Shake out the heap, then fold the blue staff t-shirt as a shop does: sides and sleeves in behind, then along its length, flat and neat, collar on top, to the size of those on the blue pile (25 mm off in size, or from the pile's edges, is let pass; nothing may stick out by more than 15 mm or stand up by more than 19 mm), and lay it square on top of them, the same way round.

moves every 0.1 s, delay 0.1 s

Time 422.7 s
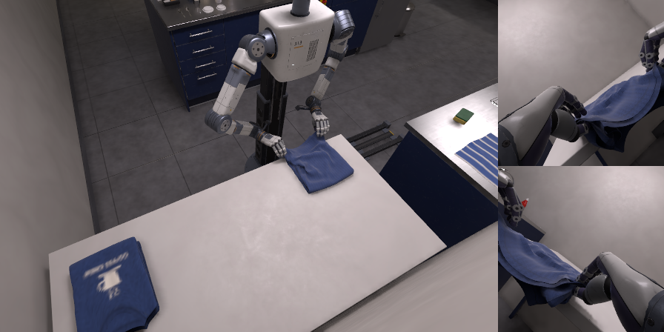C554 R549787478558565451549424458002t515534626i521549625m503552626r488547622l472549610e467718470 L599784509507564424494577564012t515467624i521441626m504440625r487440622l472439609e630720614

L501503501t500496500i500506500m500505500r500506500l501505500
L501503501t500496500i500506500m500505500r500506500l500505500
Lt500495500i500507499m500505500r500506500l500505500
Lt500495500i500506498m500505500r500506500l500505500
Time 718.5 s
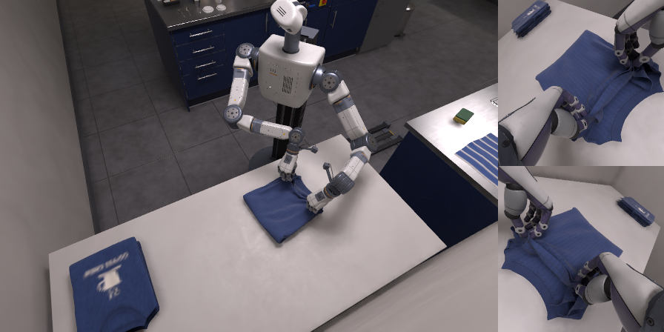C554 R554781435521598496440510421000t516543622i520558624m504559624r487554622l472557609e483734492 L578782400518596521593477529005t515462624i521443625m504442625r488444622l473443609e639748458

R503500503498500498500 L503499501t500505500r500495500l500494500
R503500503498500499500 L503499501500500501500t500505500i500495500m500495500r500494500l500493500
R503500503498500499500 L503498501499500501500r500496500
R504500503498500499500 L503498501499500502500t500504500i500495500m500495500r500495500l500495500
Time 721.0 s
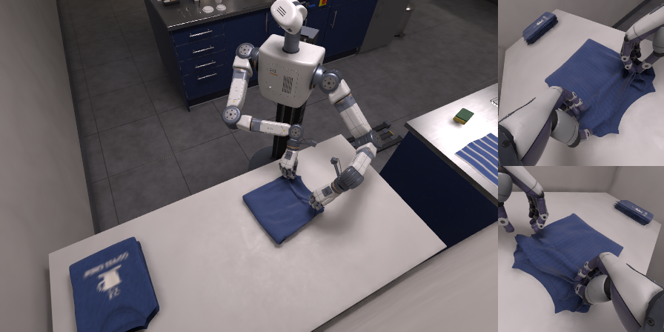C554 R557782438526595483439503421000t516543622i520558624m504559624r487554622l472557609e481737494 L583773400511598519594483530038t515479624i521427625m504426625r487426622l473424609e644745460

R498502503498501500500e498507504 L509491497498498504500t500501500i500499500r500499500
R498502502498501500500e499506504 L511492497499498504500
R498503503498500501500e500509505 L512493497499499504500t500501500m500499500l500499500
R499503503498500501500 L513495497499499505500
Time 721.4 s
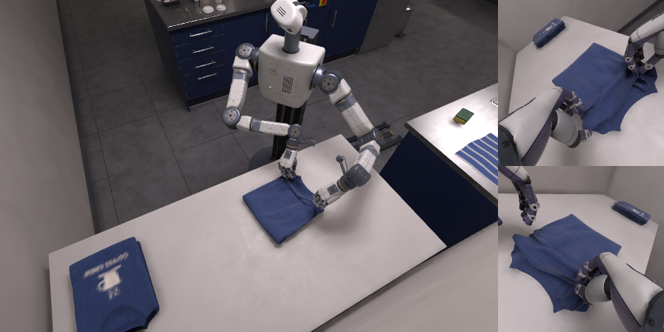C554 R556782439526595481438501422000t516543622i520558624m504559624r487554622l472557609e481740495 L586770399506599516594489533039t515480624i521426625m504426625r487426622l473424609e648744463

R499502502498501500500 L513496496498498504500t500501500r500499500
R499502502498501500500 L513497496498498504500
R498502502498501500500e500508505 L513497496499499503500
R498502502e501511507 L512499497499499503500
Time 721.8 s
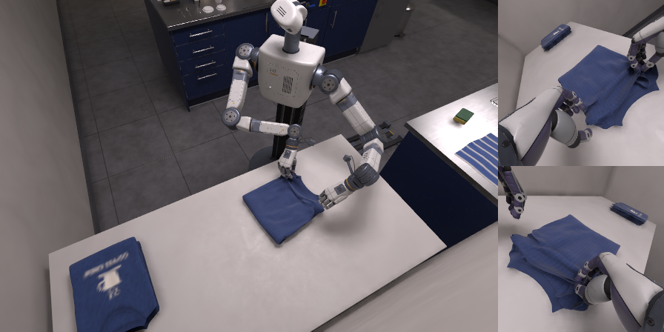C554 R555783440525594478437498422000t516543622i520558624m504559624r487554622l472557609e480742497 L591768398498599514593497536041t515481624i521426625m504425625r487425622l472423609e651744466

R499501501499500500500e501511507 L510500497499499502500
R499501501 L506500498
hold
hold
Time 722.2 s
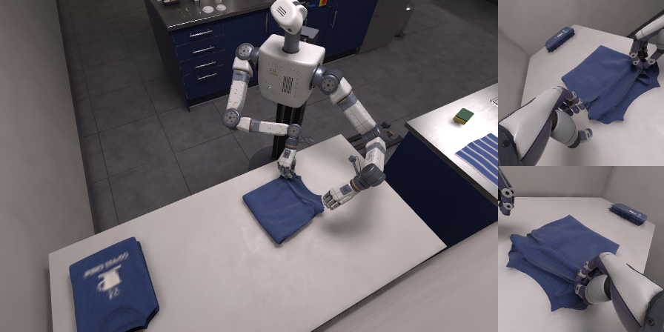C554 R555784441525594476437497423000t516543622i520558624m504559624r487554622l472557609e480746499 L595768397495599512593500537041t515481624i521426625m504425625r487424622l472423609e653743467

L500500500
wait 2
R501500500499501501500
R502501501498501502500
R503502502497501502500e506505502
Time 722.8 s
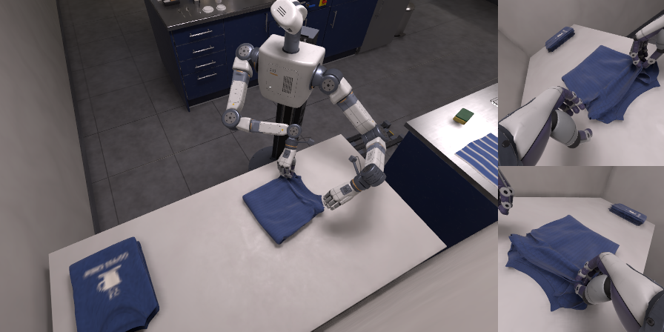C554 R555784441524594476436496423000t516543622i520558624m504559624r487554622l472557609e481746499 L595768397495599512593500537041t515481624i521426625m504425625r487424622l472423609e653743467

R502502503497501503500
R502502503497502503500e508510505
R503502503496502503500
R503502503497501502500e508511506
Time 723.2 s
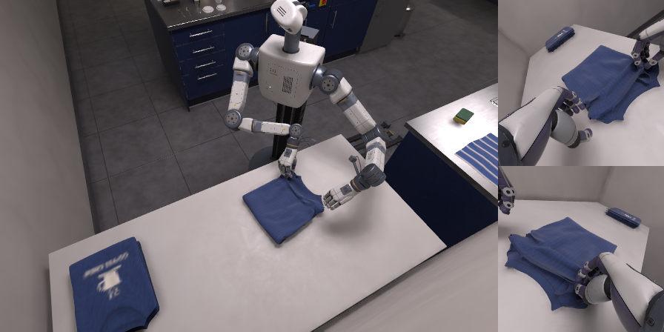C554 R556785441521594472436492424000t516543622i520558624m504559624r487554622l472557609e483748500 L595768397495599512593500537041t515481624i521426625m504425625r487424622l472423609e653743467

R502501502498501502500
R501501502
R502500501
R502499502t500502499i500496499m500498500r500502500l500501500
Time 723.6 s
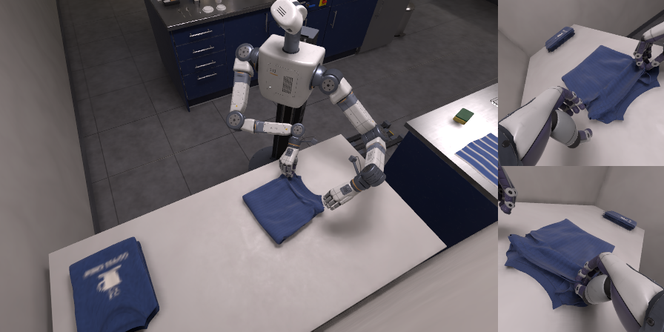C554 R556785442518593468434487426000t516543622i520558624m504559624r487554622l472557609e485751502 L595768397495599512593500537041t515481624i521426625m504425625r487424622l472423609e653743467

Rt500494501i501501500m500501500r500506500l500505500
R501498502t499489503i501503501m500503501r500508500l500507500
R501498502t499487502i500507501m500506501r500508500l500508500
R502498502
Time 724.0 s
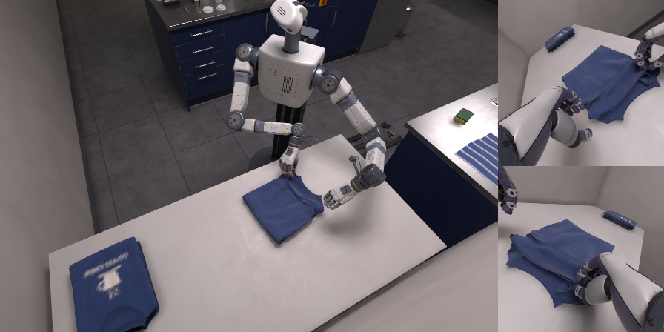C554 R557785443518593468434487426006t516538623i521559625m504560625r487559622l472561609e486751502 L595768397495599512593500537041t515481624i521426625m504425625r487424622l472423609e653743467

Rt500494500i500505500m500505500r500505500l500505500
R502499501i500503500l500504500
R501498501t500496500i500504500m500505500r500505500l500505500
R501498502
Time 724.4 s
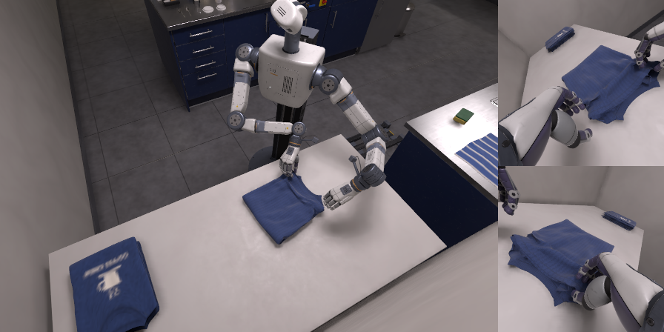C554 R558784444518593468434487426023t515528624i521566625m504566625r487566622l472568609e486751501 L595768397495599512593500537041t515481624i521426625m504425625r487424622l472423609e653743467

R501498502t500495500i500505500m500505500r500505500l500505500
R502499502
R502499501t500495500i500505500m500504500r500504500l500504500
R502498501r500503500
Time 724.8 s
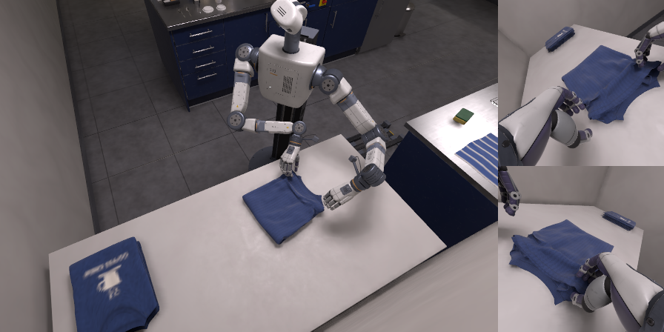C554 R558784444518593468434487426033t515523624i521571625m504571625r487572622l472574609e487751501 L595768397495599512593500537041t515481624i521426625m504425625r487424622l472423609e653743467

R501498501
R501499501
hold
hold
hold
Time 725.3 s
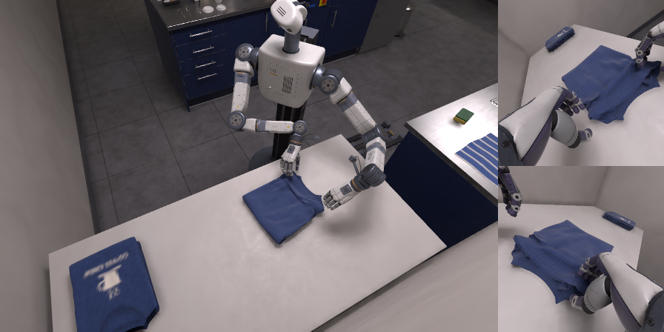C554 R559783445518593468434487426039t515520624i521574625m504574625r487575622l472576609e487751501 L595768397495599512593500537041t515481624i521426625m504425625r487424622l472423609e653743467

R500498500 L500498500
R500492500e500494502 L500492500e500492500
R500483500499500500500e500485502 L500483500e500483501
R500476501e500478501 L500475500e500477500
R500472501e500476499 L500472501e501476499
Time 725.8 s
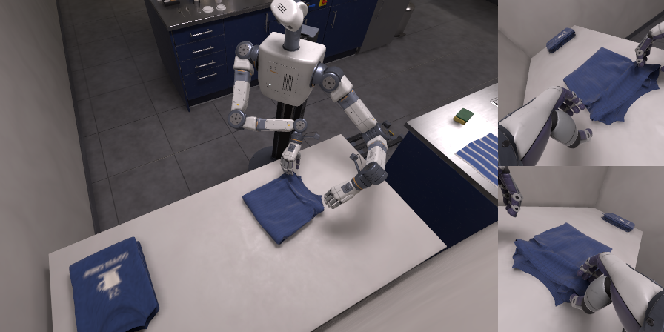C554 R559778445518593467434486426039t515520624i521574625m504574625r487575622l472576609e487748502 L595763396495599512593500537041t515481624i521426625m504425625r487424622l472423609e653740467

R500475500e500478499 L500475500e501477499
R500478499e500479500 L500478500e500478500
R500479499e500479500 L500480500e500479500
R500479500e500479500 L500480500e500479501
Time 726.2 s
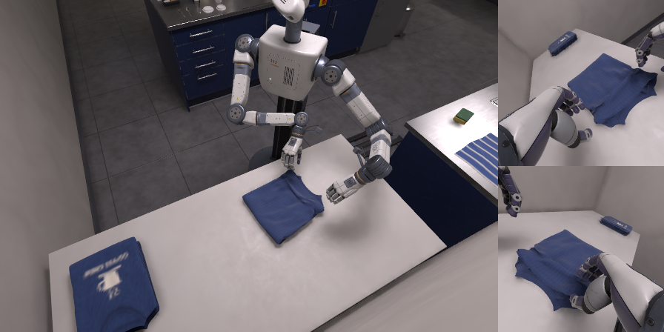C554 R559768445518593467434486426039t515520624i521574625m504574625r487575622l472576609e487739501 L595753397495599512593500537041t515481624i521426625m504425625r487424622l472423609e653731467

R500484500e500480501 L500484500e500481502
Re500487502 Le499488502
hold
hold
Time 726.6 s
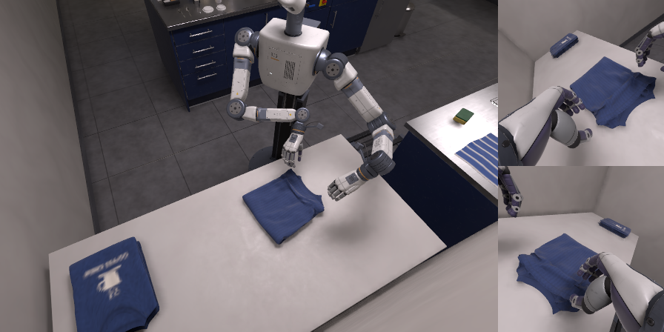C554 R559763445518593467434486426039t515520624i521574625m504574625r487575622l472576609e487732502 L595748397495599512593500537041t515481624i521426625m504425625r487424622l472423609e653723467

hold
hold
R500499501
R498500499501499500500t501503500i500498500m500499500r500498500l500499500 L497502499t500497500i500502500m500501500r500502500l500501500
R494503495502498501500t501508499i500496499m500498499 L492507498500499500500t501492499i500504499m500502499
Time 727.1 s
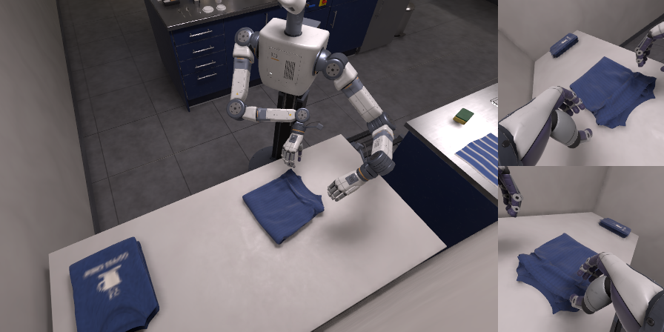C554 R559763445518593467434486426039t515520624i521574625m504574625r487575622l472576609e487732502 L595748397495599512593500537041t515481624i521426625m504425625r487424622l472423609e653723467

R489505491503497502500t500502500i500499500m500499500r500496500l500497500 L486512496500498500500t500498500i500501500m500501500r500504500l500503500
R486507489504496502500t500505500i500498500m500498500 L481515495t500495500i500503500m500502500l500503500
R483508488505496502500t500501501i500497501m500496501r500496500l500495500 L478517495499498500500t499498500i500504500m500504500r500505500l500505500
R482509487505495502500i500496500m500495500r500497500 L477519494499498500500t500498500i500504500m500505500
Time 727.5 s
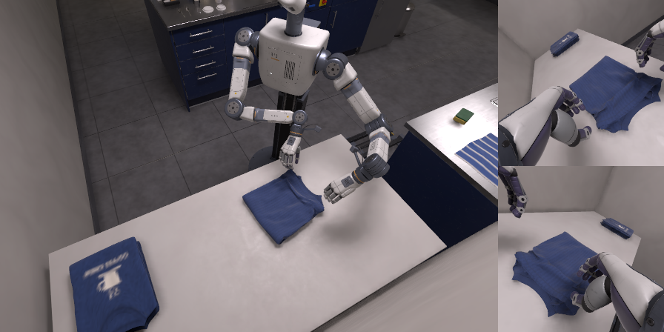C554 R555765442517594472438488423032t515525624i521572625m504572625r487571622l472573609e484731502 L590752395495599512592500538034t515476624i521428625m504427625r487428622l472426609e650726466

R481510486505495503500t500503500i500495500m500495500r500495500l501495500 L476521494499498500500t500497500i500504500m500504500r500505500l500505500
R481510486505495503500t500502500i500498500m500499500e485492498 L475521493499498500500i500504500m500504500l500504500
R480510485505495503500t500507498i500496499m500498499r500495500l500495500e486491498 L473522494499497500500t500497500i500504500m500504500r500506500l500505500
R479510484505494502500t500504500i500495500m500494500r500496500l500496500e486492499 L473522493499497500500t500497500i500504500m500504500l500505500
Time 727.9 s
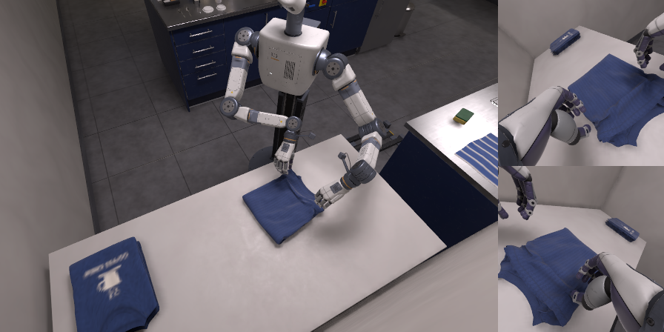C554 R548769437515597480443491418024t515528624i521566625m504567626r487566622l473568609e479729502 L581760393495599511591500541024t515473624i521434625m504433625r487434622l472431609e643730464

R480510485506494502500m500495500r500494500l500495500e489493499 L473522494499497500500t500497500i500504500m500504500r500506500l500505500
R480510486506495503500t500501501i500496500m500495500l500496500e490493499 L475522494t500497500i500505500m500504500l500504500
R483509487505495503500t500503500i500495500m500495500r500495500l500495500e493494498 L477520494499498500500t500497500i500505500m500504500r500505500l500505500
R484509487504495502500t500504500i500495500m500495500e493494499 L478519494499498500500t500496500i500505500m500505500
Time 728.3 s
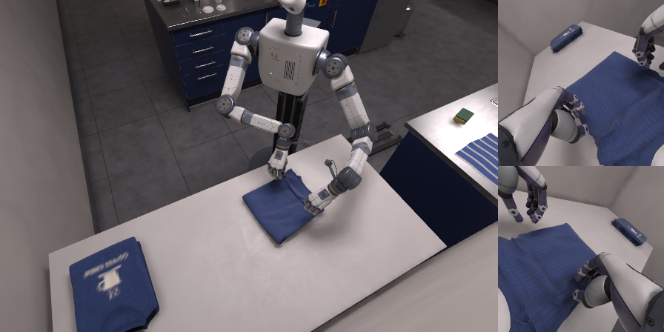C554 R541773432513598487449496414015t515532624i521562625m504562625r487560622l472563609e474726501 L571768390495599511590500544017t515470624i521438625m504437625r487440622l472437609e635735463

R485508488504496502500t500505500i500495500m500495500r500494500l500495500 L480516495499498500500t500496500i500505500m500505500r500506500l501506500
R486507490503497502500t500504500i500495500m500495500r500494500l500495500 L483514496499498500500t500496500i500505500m500505500r500506500l501506500
R491504494502498501500t500505500i500495500m500495500l500495500 L488510497t500496500i500505500m500505500l500505500
R496502497t499505500i500495500m500495500 Lt500496500i500504500m500505500
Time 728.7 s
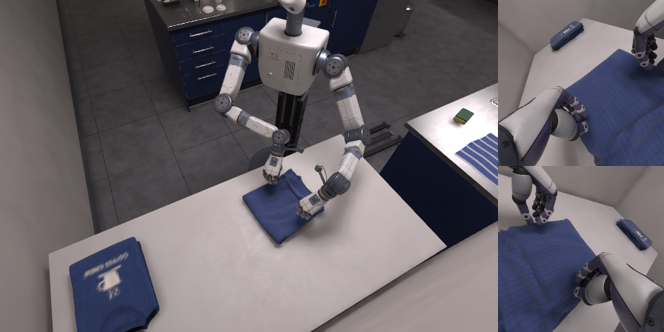C554 R534777426510599495455500410003t516537624i521555626m504555625r487553622l472556609e472724500 L562776387495599509588500547005t515465624i521445626m504444625r487447622l473444609e628737461

Rt499505500 Lt499496500m500504500
Rt500504499i500496499m500498499 L500500500t499496500
Rt501508497i500495498m501498499 Lt500495500
Rt501505498i500496498 Lt501496499i499503499m500501500
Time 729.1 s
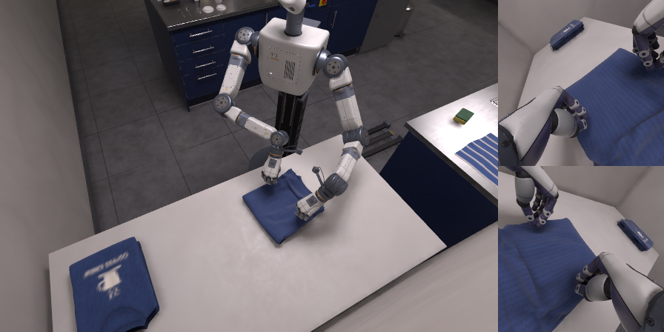C554 R533777425510599495456500410000t515541625i521552626m504550625r487551622l472553609e472723500 L561777387494599509588501547000t515461624i521449626m504449625r487449622l472447609e627738461

Rm500499500 L500500500t501491497i499506498m500503499
Lt500497499i500504499m500501500
hold
Li500503499
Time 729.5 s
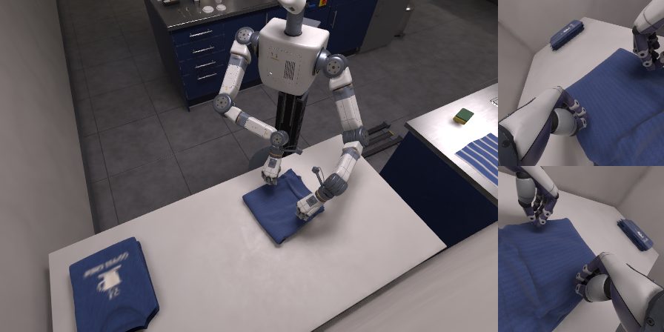C554 R533777426509599495456500410000t515542624i521551625m504550625r487551622l472553609e472724500 L560777387494599509588501547000t515458624i521449626m504450625r487449622l472447609e627738461

hold
hold
R499500501 L499500501 B501499502
R499500502 L498500501t501497499 B502499503
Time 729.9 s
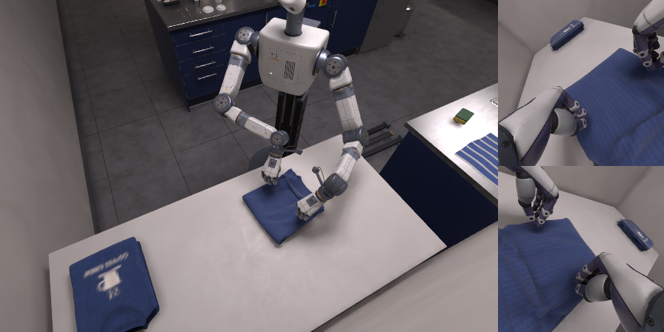C554 R533777426510599495456500410000t515542624i522551625m504550625r487551622l472553609e472724500 L560777387494599509588501547000t514460625i521450625m504450625r487449622l472447609e627738461

R498500503500501500500 L496500501500501500500 B502499504
R498500502 L496500501500502500500 B503498506
R497500503500502500500i499497499 L495500502 B504497507
R497500504 L494500502500502500500 B504496508
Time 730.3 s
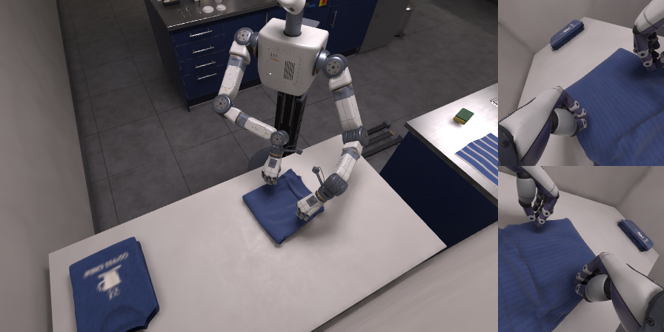C554 R533777425509599495457500410000t515542624i521551625m504550625r487551622l472553609e471724499 L561777387494599509588501547000t515460625i521450625m504450625r487449622l472447609e627738461

R496500505500502500500 L493500503500502500500t501496499 B504497509
R495500505500502500500 L493500503500502500500 B505497510
R496501505501503500500 L493501503500503500500 B506496511
R496500506501503500500 L491500503500503500500t500497499i500500499 B506495513
